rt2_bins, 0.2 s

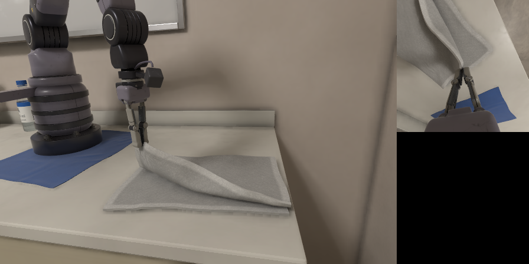R 373 -230 108, 0 0 -100, -40 -92 0, 4. Camera 593 -648 252, -22 93 -29, 97 22 -5

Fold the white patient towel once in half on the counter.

0 116 100 111 128 128 128 255
